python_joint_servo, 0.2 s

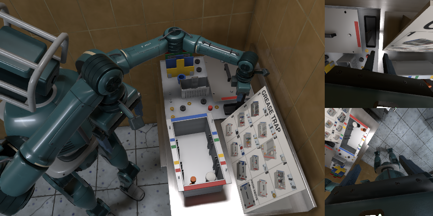R joints 133 3 -79 67 -52 115 -103, 351 29 562, 0 0 -100, 0 -100 0, 110. L joints 78 70 -77 65 87 -89 24, 468 558 183, 0 -1 -100, 49 -87 1, 24. Torso joints 493. Base. Camera 657 -166 1144, -37 42 -83, 82 57 -7
right.servo_j([2.313, 0.059, -1.377, 1.177, -0.912, 2.010, -1.795])
right.gripper.move(0.110)
left.servo_j([1.356, 1.225, -1.349, 1.143, 1.510, -1.561, 0.421])
left.gripper.move(0.024)
torso.move(0.493)
base.move(0.000, 0.000, 0.000)

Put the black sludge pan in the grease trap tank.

left.servo_j([1.368, 1.187, -1.335, 0.971, 1.486, -1.571, 0.417])
